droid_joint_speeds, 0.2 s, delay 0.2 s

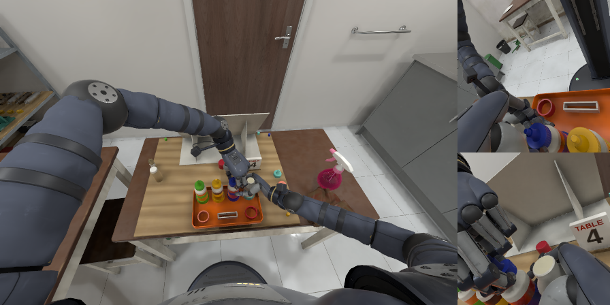R joints 16 48 -60 100 30 5 86, 449 -70 88, 3 93 -36, 100 -3 0, 34, tips 15 15 124, 22 65 126, 3 64 125, -12 58 122, -27 60 109. L joints 97 -1 -133 72 -20 56 70, 441 -57 142, 0 -1 -100, 81 59 0, 28, tips 15 -23 125, 24 -66 126, 6 -65 125, -10 -43 56, -22 -42 51. Torso joints 743. Base. Camera 127 -8 700, 63 -6 -77, -9 -100 0

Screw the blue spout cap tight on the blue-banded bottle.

[0.00, 0.00, 0.00, 0.00, 0.00, 0.00, 0.00, 0.80, 0.000, 0.000, 0.000, 0.000, 0.000, 0.000, 0.000, 0.000, 0.000, 0.000, 0.000, 0.000, 0.000, 0.000, 0.000, 0.00, 0.00, 0.00, 0.00, 0.00, 0.00, 0.00, 0.62, -0.002, 0.020, 0.001, 0.002, -0.020, 0.001, 0.000, -0.022, 0.001, 0.001, -0.001, 0.005, -0.002, -0.004, 0.005, 0.000, 0.000, 0.000, 0.00]
